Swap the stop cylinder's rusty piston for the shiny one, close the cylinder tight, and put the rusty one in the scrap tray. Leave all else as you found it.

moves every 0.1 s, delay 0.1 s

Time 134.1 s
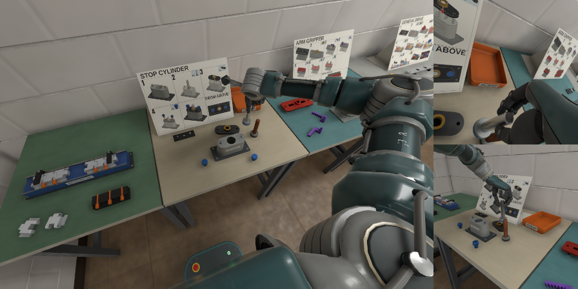C555 R530622384500600500537500593012t515533624i524560625m506558625r490542556l478542551e588556314 E480555

R469479459499493500500e501492500
R468483458499494500500e498495502
R469492459499494500500e496497504
R471502463500494500500
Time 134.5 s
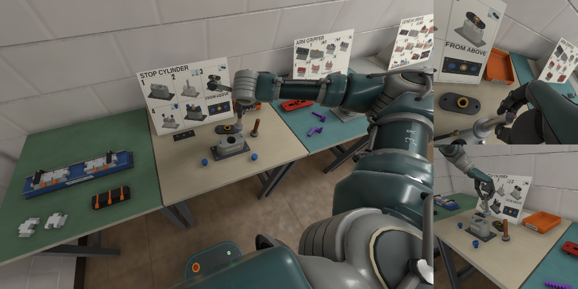C555 R519615367500600500529500596011t515533624i524560625m506558625r490542556l478542551e588552313 E480555

R481512475500495500500
R490517487499497500500
R497512495
hold
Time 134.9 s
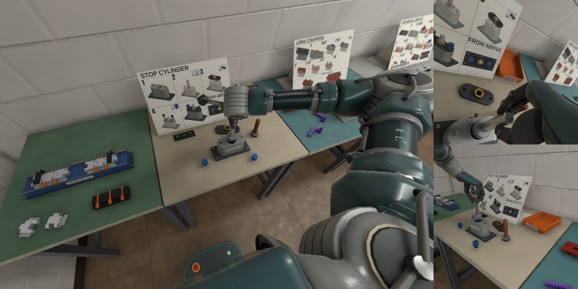C555 R512620359500600500523500597011t515533624i524560625m506558625r490542556l478542551e586554316 E480555

hold
hold
R501500500
R503503501
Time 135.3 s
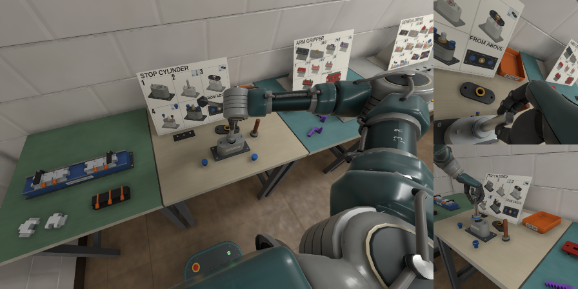C555 R512621359500600500523500597011t515533624i524560625m506558625r490542556l478542551e586555316 E480555

R504505500
R503506500
R501508499
R500509499
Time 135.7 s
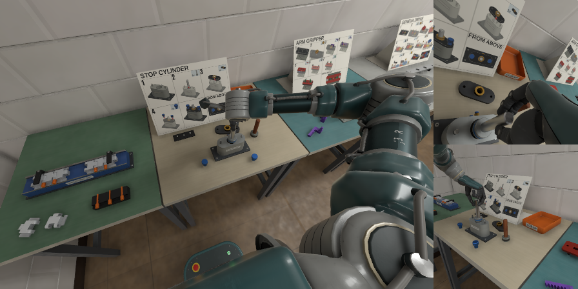C555 R514623359500600500523500597011t515533624i524560625m506558625r490542556l478542551e586556315 E480555

R499508498
hold
hold
R502506499
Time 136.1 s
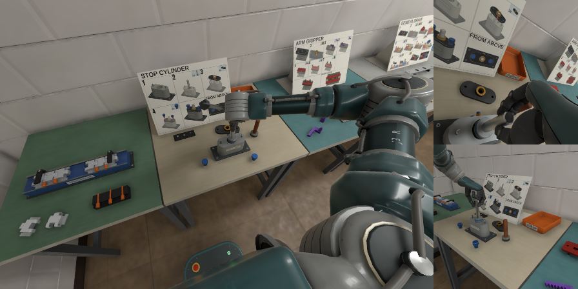C555 R513624360500600500523500597011t515532624i524560625m506557624r490542556l478542551e586557316 E480555

hold
R501503498
R501500498
R500496498
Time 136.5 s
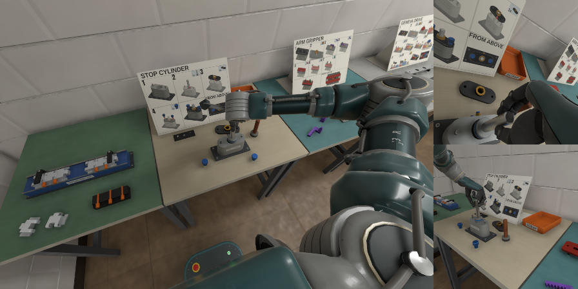C555 R513624360500600500523500597011t515532624i524560625m506557624r490542556l478542551e586556316 E480555

R500493498
R499492498
hold
hold
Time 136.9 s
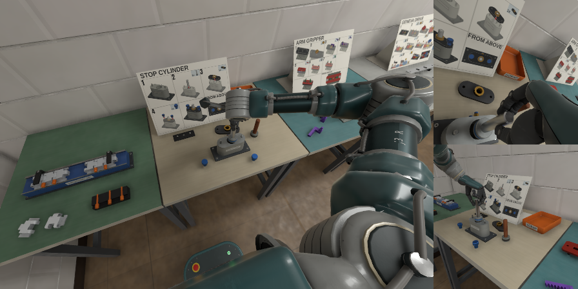C555 R514622359500600499523500597011t515532624i524560625m506558624r490542556l478542551e587556315 E480555

hold
hold
hold
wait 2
Rt501517494m500495498r500501500
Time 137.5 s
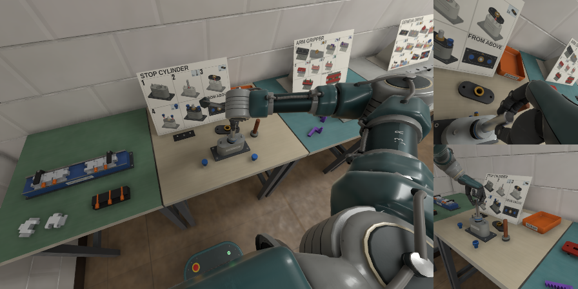C555 R514622359500600500523500597011t515532624i524560625m506558624r490542556l478542551e587556315 E480555

hold
hold
R497500499
R496501499
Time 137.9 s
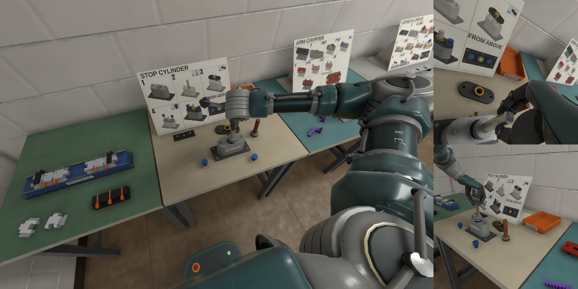C555 R514622359500600500523500597011t515533624i524560625m506558625r490543556l478542551e587556315 E480555

R496503499
R498505498
R499507498
R499506498e501500500
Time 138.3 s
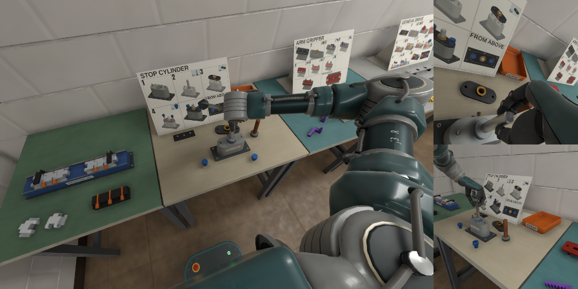C555 R513624359500600500523500597011t515533624i524560625m506558625r490543556l478542551e585556316 E480555

R499504498e501499500
Re500499500
hold
hold
hold
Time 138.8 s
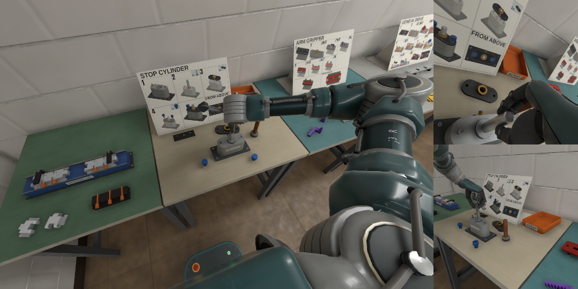C555 R512626359500600500523500597011t515533624i524560625m506558625r490543556l478542551e585557316 E480555

R499505499
R499512499
R500518498
R500520498
R500518498
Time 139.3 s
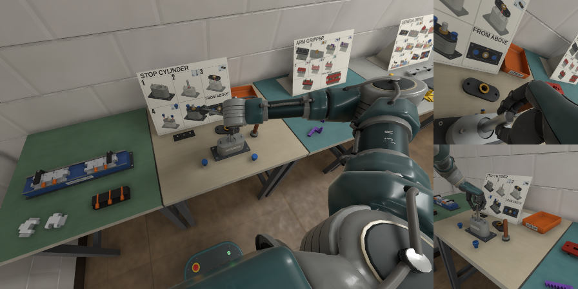C555 R512631359500600499523500597011t515533624i524560625m506558625r490543556l478542551e584559316 E480555

R499515498
R499511499
R499508499
R499503499
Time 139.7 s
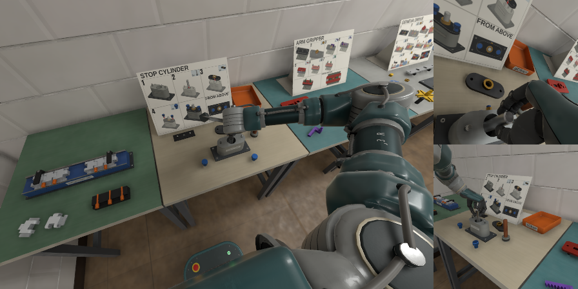C555 R512637359500600499523501597011t515533624i524560625m506558625r490543556l478542551e583562317 E480555

R500502498
hold
hold
Rt501508498i499495499m500497499
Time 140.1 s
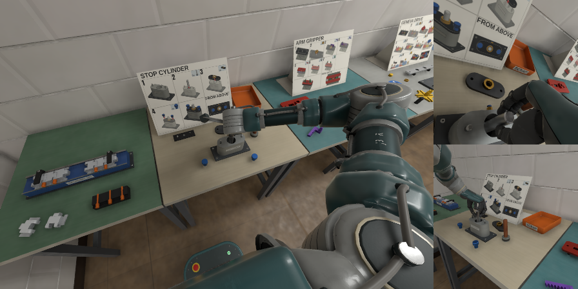C555 R512638360500600500523500597012t515532624i524560626m506558625r490543556l478542551e583562317 E480555

Rt501500500i500500501m500500501
Rt500499500i500501500m500501500
Rt500499500i500502500m500502500
Rt500499499i500503499m500503499
Rt500498500i500503500m500503500
Rt500492500i500508500m500510500r500499504l500499503
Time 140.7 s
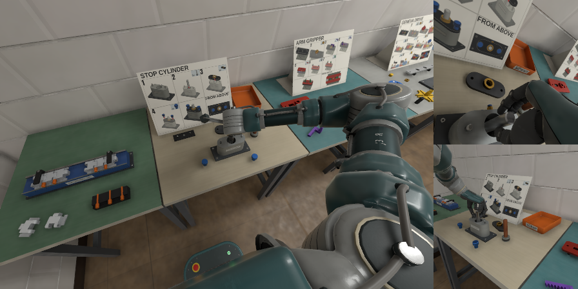C555 R513639360500600500523500597017t515530624i524563625m506561625r490543556l478542551e583562317 E480555

Rt500485500i500513500m500515501
Rt500488500r500498507l501498506
Rt500494500l500499504
Rr499501503l500500503
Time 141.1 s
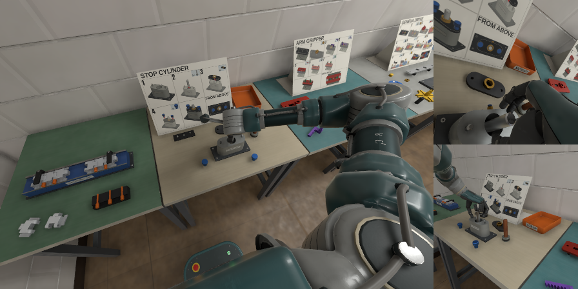C555 R512639360500600500523500597044t515517624i524575625m506575625r490541562l478540555e583562317 E480555

Rr500500502l500500502
R499495499i499500500r500500502
R499487499r500499502e503493499
R499479499l501500501e503489499
R500475499501501500500r500499501e505488498
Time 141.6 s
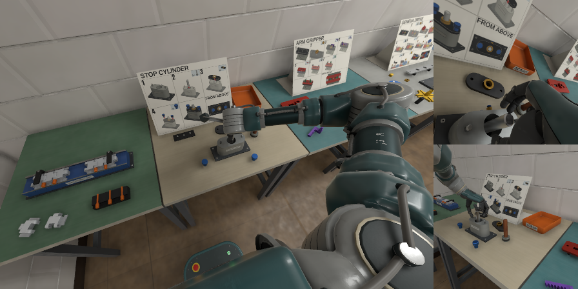C555 R512638360500600499523501597044t515517624i524576625m506576626r490541565l478540558e583561317 E480555

R499475505500508500500
R497477516500518500500l500500501
R495491528500526500500
R494513536500530499500
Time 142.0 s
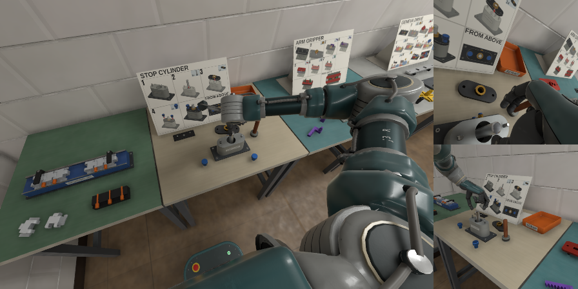C555 R512627363500600500534500594044t515517624i523576625m506576626r490540566l479540559e581557319 E480555

R495531537500532499500e455518521
R496538536500532499500e453521518
R497540533501531500500e452524514
R497540531501531500500
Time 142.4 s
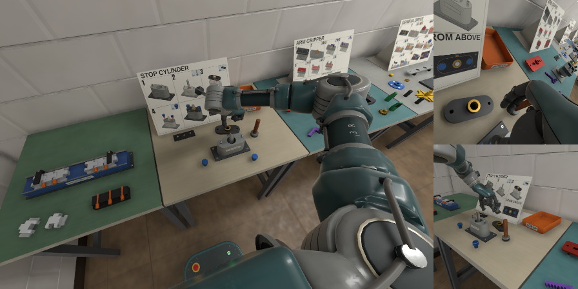C555 R510637378500600499571501571044t515517624i523576625m506576626r490540566l479539560e565563326 E480555

R497534526501527500500
R497526518501520499500
R498516510501512499500
R499507504
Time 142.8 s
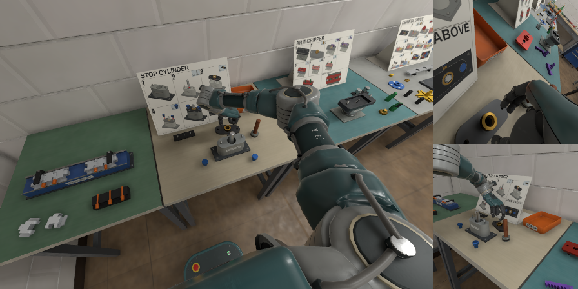C555 R509651389500600499592500540044t515517624i523576625m506576626r490540566l479539560e546573329 E480555

hold
R500498499501500500500
hold
hold
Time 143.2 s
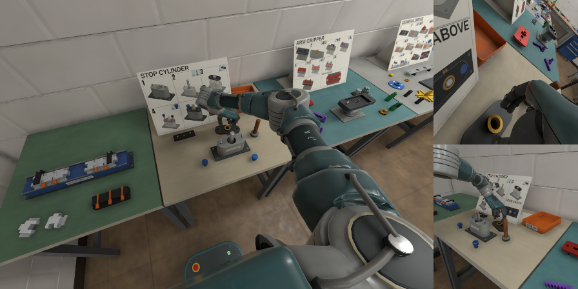C555 R509653390500600500593500536044t515517624i523576625m506576626r490540566l479539560e543575329 E480555

R500509498
R501518498
R501522498
R500517499
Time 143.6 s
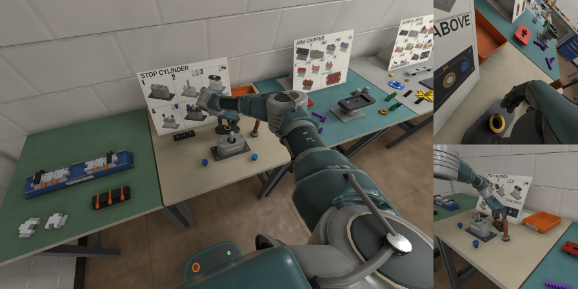C555 R509656390500600500594500535044t515517624i523576625m506576626r490540566l479539560e542577328 E480555

R500509498500500500500
hold
Rt501500500
Rm500501500
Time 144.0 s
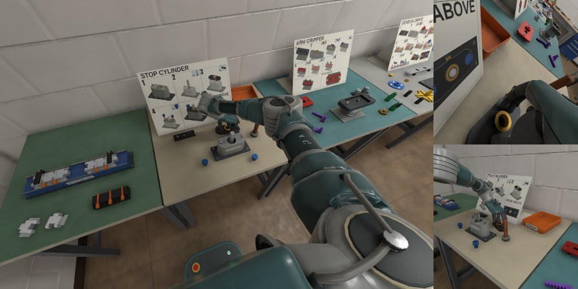C555 R510660391500600500594500535044t515517624i523576625m506576625r490540566l479539560e541579328 E480555

hold
Rt500505500i500495500m500495500
R500500498
hold
R499500498t500504500i500495500m500495500
Rt500504500i500495500m500495500
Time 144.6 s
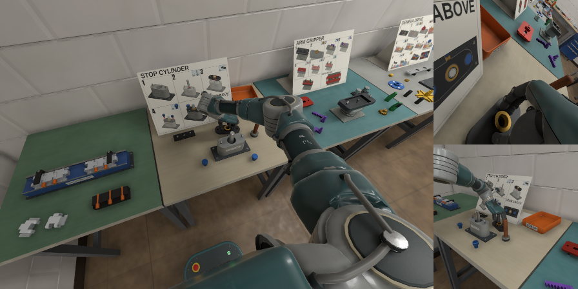C555 R510660391500600500594500535036t515520624i523572625m506571625r490540566l479539560e541579328 E480555

Rt500504500i500495500m500495500
Rt500504500i500494500m500500499
Rt500505500i500494500
R499500498t500502500i500499500m500501500
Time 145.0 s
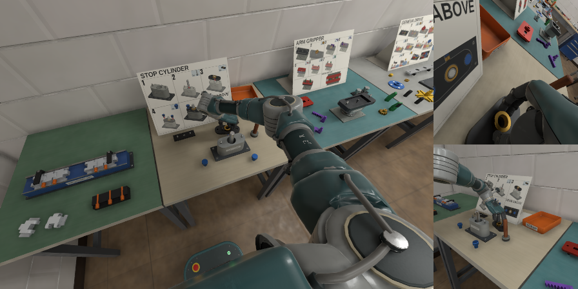C555 R510660391500600500594500535030t515524625i524568626m507569625r490540566l479539560e541579328 E480555

Rt501508498i499495498m500494499r500500499l500500499
Rt502517495i499491497m499490497r500500497l500500497
Rt502524493i498486496m499487496l501500497
R499499498t502523493r500500497
Rt502523493i498486496r500500497l501501498
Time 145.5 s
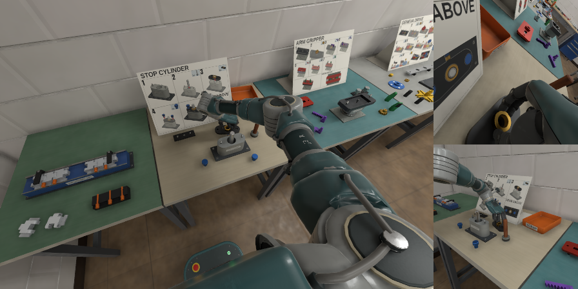C555 R510660390500600500594500535026t515526624i524567625m506567625r490540564l478540558e541579328 E480555

Rl500500498
Rr500500497l500500498
Rr500500497l500500498
hold
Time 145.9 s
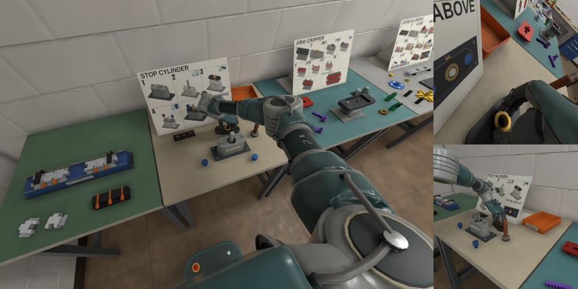C555 R509660390500600500594500535025t515526624i524566625m506567625r490540561l479540555e541579328 E480555

Ri498487496m500489496r500501497l500501498
R500498499
R500496499
R499492499r500501499l500501498
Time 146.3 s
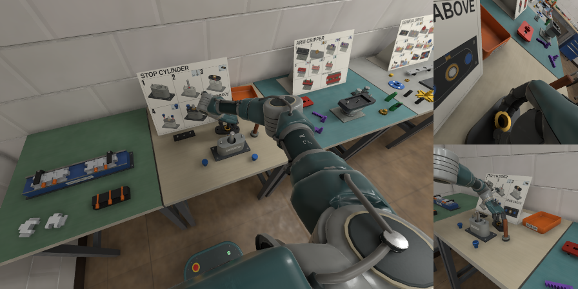C555 R510660390500600500594500535025t515526624i524566625m506567625r490540557l478541552e541579328 E480555

R499486499
R500482498e504489503
R500482498t501523493r499502499
R500485499
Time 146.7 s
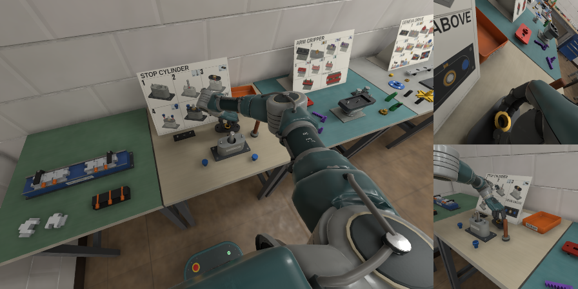C555 R510655390500600500593500536025t515526624i524566625m506567625r490541556l478542551e543577328 E480555

R499491499
hold
hold
hold
R500490498500498500500
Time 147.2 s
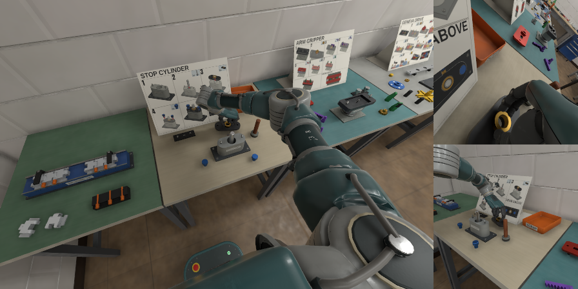C555 R509652390500600500594500535025t514526624i524566625m506567625r490543556l478542550e544575329 E480555

R500480496500496500500
R500466492500494500500
R501458485500492500500
R502455477500491500500e529476499
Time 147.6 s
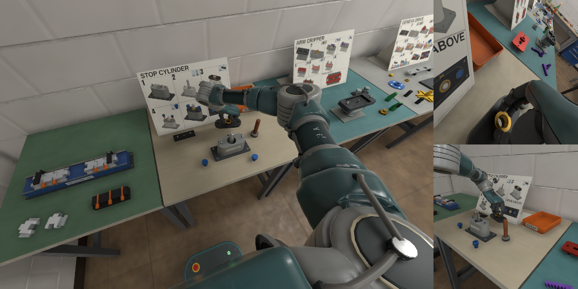C555 R510643388500600500591500541025t514526624i524566625m506567625r490543556l478542550e548571329 E480555

R502458469500491500500e531477496
R502464462500491500500e530481494
R503469458500491500500t503523492e530484492
R504479454499491500500
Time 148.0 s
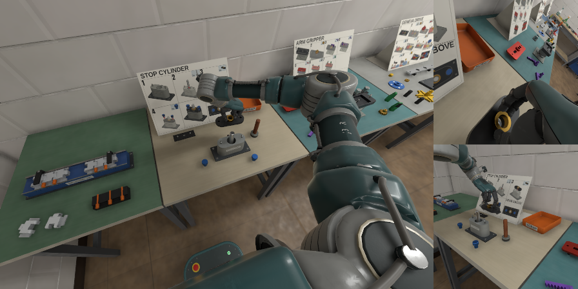C555 R511628376500600501585500553025t514526624i524566625m506567625r490543556l478542550e561562328 E480555

R503487455499491500500
R502498465499493500500
R500505478499495500500
R500506489
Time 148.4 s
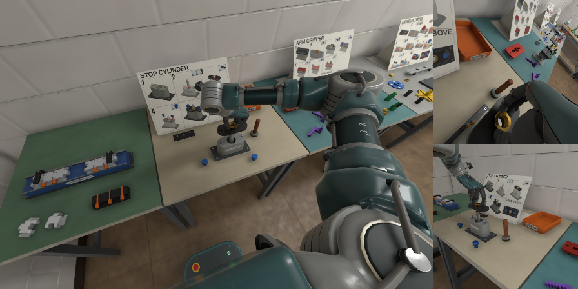C555 R512624361500600500579500562025t514526624i524566625m506567625r490543556l478542550e570559325 E480555

hold
hold
hold
R499503499500501500500
R499507500500503500500
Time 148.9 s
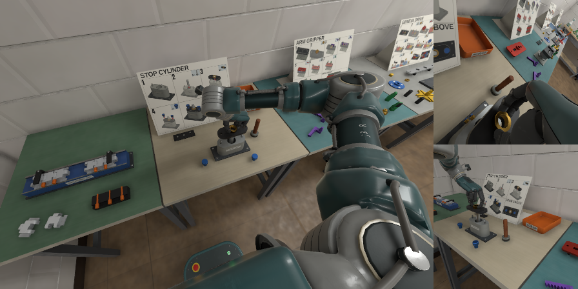C555 R513625359500600500578500563025t514526624i524566625m506567625r490543556l478542550e571560324 E480555

R499513500
R499516499
R499517498
R500515498t504523493m500488495e496503501
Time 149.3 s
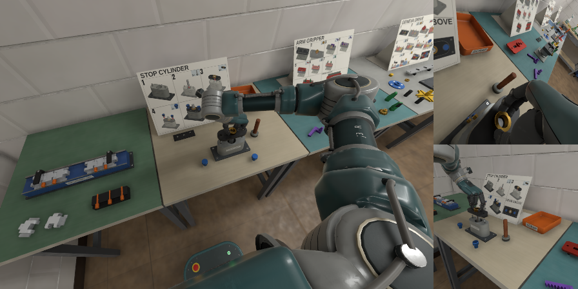C555 R512630359500600499579501561025t514526624i524566625m506567625r490543556l478542550e570563324 E480555

R500509499e497500501
Re499501500
hold
hold
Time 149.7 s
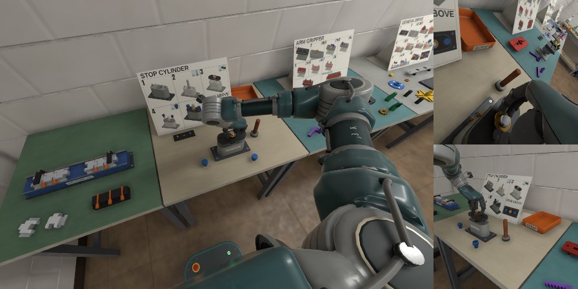C555 R512635359500600500580500561025t515526624i524566625m506566625r490543556l478542550e569564324 E480555

R499499499501498500500
R499500499501497500500
R500503498
R500506498500499500500
